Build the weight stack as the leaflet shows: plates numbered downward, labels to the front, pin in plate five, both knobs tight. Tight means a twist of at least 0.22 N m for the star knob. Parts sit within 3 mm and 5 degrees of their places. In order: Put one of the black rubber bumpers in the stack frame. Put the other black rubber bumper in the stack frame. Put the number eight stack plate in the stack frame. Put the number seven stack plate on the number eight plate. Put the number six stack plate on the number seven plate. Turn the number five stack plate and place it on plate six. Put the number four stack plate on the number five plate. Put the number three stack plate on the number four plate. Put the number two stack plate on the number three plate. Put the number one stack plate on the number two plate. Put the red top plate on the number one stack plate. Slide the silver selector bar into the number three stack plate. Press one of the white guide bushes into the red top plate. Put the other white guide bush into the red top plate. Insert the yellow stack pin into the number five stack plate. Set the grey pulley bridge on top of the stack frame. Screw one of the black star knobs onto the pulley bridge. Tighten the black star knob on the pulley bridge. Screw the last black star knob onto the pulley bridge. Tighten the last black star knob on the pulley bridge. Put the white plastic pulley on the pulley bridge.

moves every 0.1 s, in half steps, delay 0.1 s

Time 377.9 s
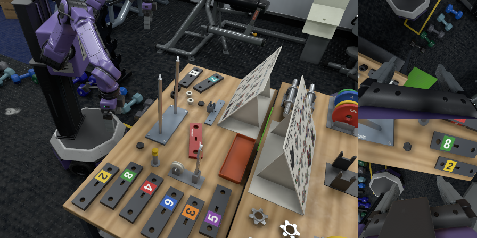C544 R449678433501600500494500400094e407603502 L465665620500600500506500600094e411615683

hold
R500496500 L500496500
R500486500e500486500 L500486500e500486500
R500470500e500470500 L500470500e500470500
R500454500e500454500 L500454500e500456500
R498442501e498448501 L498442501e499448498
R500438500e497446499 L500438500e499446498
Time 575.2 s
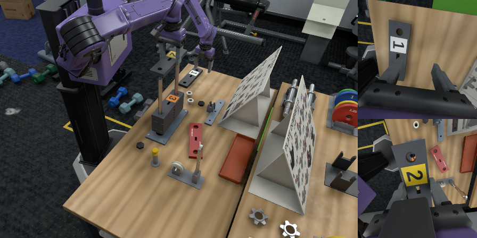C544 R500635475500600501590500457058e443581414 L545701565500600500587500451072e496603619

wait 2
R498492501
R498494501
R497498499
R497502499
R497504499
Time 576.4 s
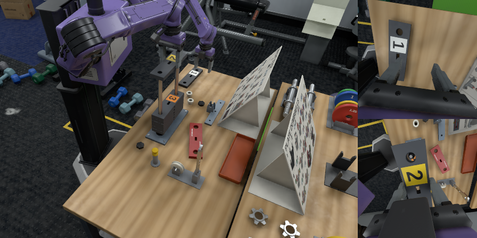C544 R500639475500600500590500457058e444582413 L545701565500600500587500451072e496603619

R497510499
R497510499
R498508501
R498506501
R497508499
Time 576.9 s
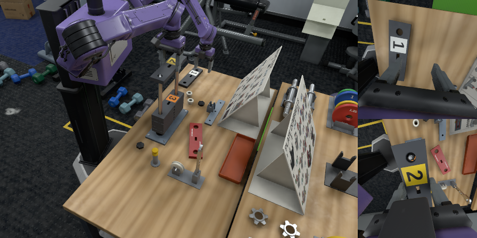C544 R500643475500600500590500457058e445584412 L545701565500600500587499451072e496603619

hold
R497496499
hold
hold
R497496499
R497500499499500498500
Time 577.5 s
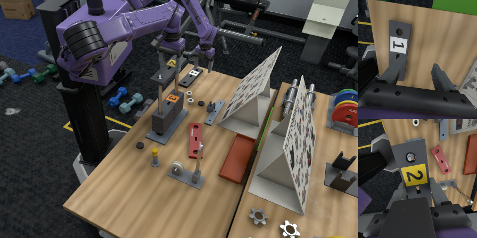C544 R500644475500600500590500457058e445584412 L545701565500600500587500451072e496603619

R497508499498500497500
R497512499497500495500
R497520499
R497524499497500495500
R496528498497500495500
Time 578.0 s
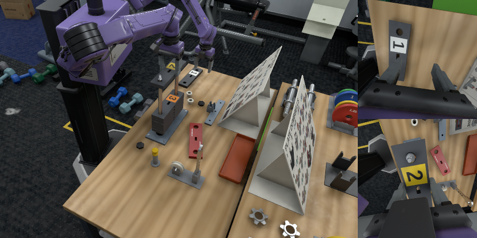C544 R500649475503600500590497457058e445585412 L545701565500600500587499451072e496603619

R496530498496500493500
R496532498
R496534498495500496500
R497534499e514514497
R497538499496500498500
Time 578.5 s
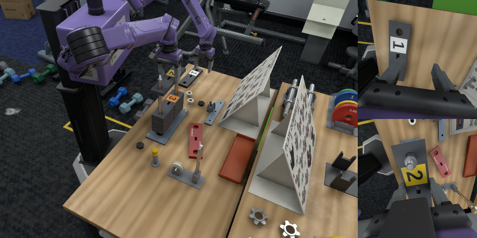C544 R500659475508600497590492457058e447587411 L545701565500600500587499451072e496603619

R497542499
R497544499
R497546499
R497548499
R497550499
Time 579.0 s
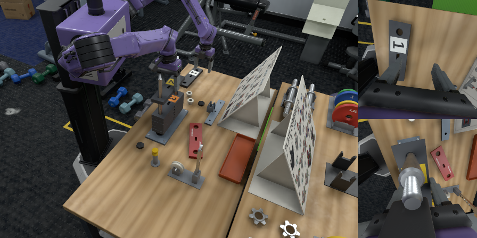C544 R500669475508600497590491457058e450590410 L545701565500600500587499451072e496603619

R497550499
R497546499
R497540499e520520498
R497532499
R497526499
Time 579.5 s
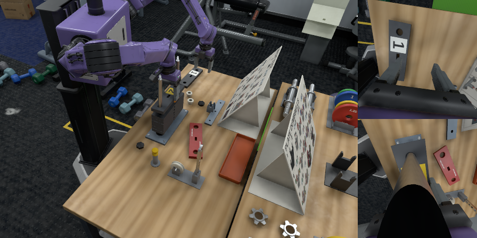C544 R500682475508600497590491457058e456596410 L545701565500600500587499451072e496602619

R497516499
R497508499
R497500499
R497498499
hold
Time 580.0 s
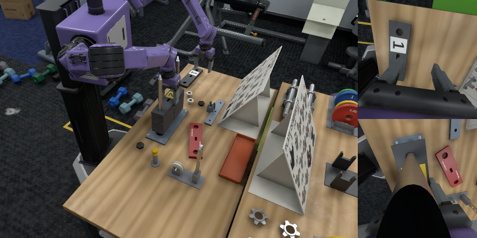C544 R500685475508600497590492457058e457597411 L545701565500600500587499451072e496602619

hold
R497502499499502498514
hold
hold
R500502500
hold
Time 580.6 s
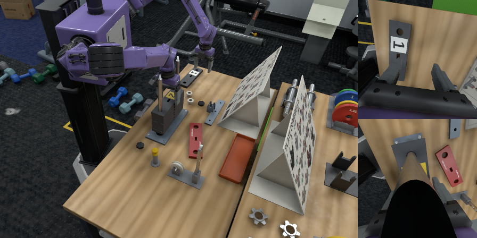C544 R499686475509600497590491456072e457597411 L545701565501600500587499451072e496602619

hold
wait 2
R499494498
R497486499
R497470502
R495454503
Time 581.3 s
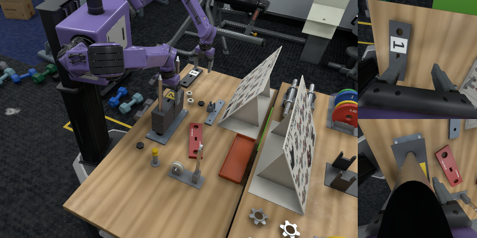C544 R500685475509600496590491456072e457596411 L545701565500600500587499451072e496602619

R494434506
R492418507e469472499
R492402507
R496390505
R501382497501498502500
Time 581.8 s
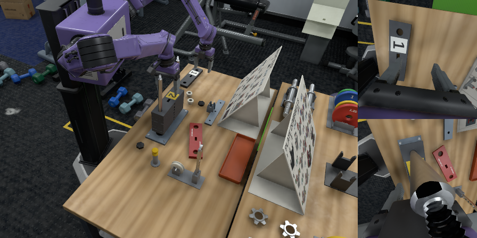C544 R498668476509600497590491456072e449589411 L545701565500600500587499451072e496602619

R507380492503498505500e465470504
R516380484504498507500
R526388476504498511500
R538406467504496511500
R550430458503492510500e508500507
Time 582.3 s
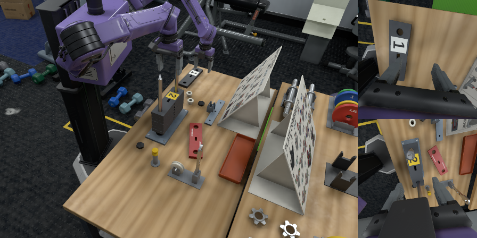C544 R501642473504600499591496458072e443583412 L545701565500600500587499451072e496602619

R564464447503488505500
R576496440502484503500
R581526436501482502500
R580548438498480501500
R569568447497480499500e541550488
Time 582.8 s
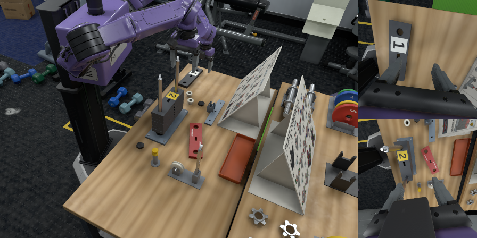C544 R516637461500600502595500468072e449588412 L545701565501600500587499451072e496603619

R554586458499480498500
R538604469499482498500
R527616478499482498500
R519624485499482498500e522560483
R516626488499482498500
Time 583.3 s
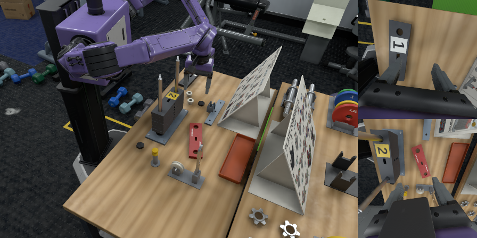C544 R526658453500600501598501482072e457600409 L545701565501600500587499451072e496602619

R514626488502484499500
R514622488502484499500
R512614489501488497500e519558494
R511606491499490498500
R509596495499494498500
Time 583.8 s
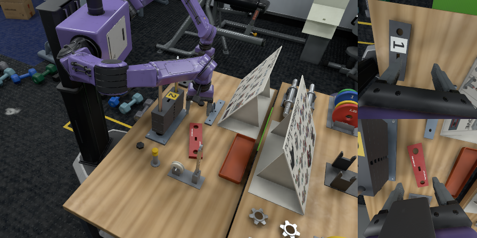C544 R529683451499600501600501493072e461610407 L545701565501600500587499451072e496603619

R505588497
R502580499501498497500
R500576500e510540501
R500568500
R500558500500500500500
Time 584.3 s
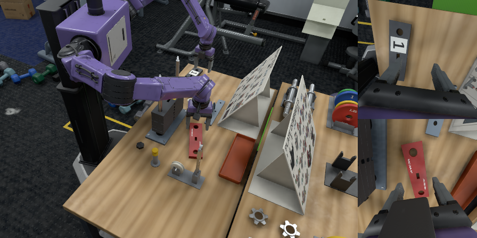C544 R531704450500600501600500497072e465621408 L545701565501600500587499451072e496603619

R500542500
R500530500
hold
R500506500
hold
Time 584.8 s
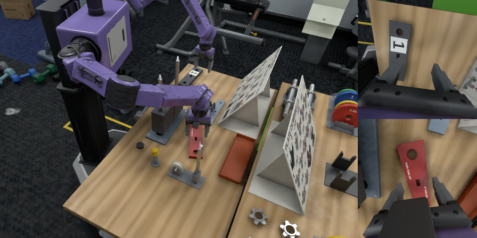C544 R531712450500600501600500497072e466623409 L545701565500600500587499451072e496603619

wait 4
R502500499
hold
hold
hold
L494502501500500500505
